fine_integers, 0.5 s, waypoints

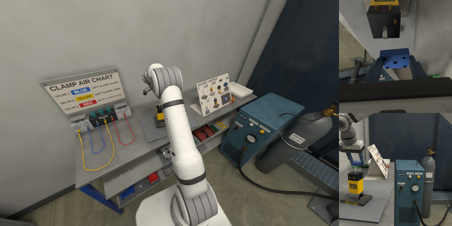R 686 -136 214, -3 -47 -88, 100 -7 1, 55. Camera 1 117 727, 69 -29 -66, -39 -92 0
68621,-13565,21431,20201,18786,-4993,5513

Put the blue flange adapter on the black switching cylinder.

68112,-10452,23233,21011,18077,-5221,4516
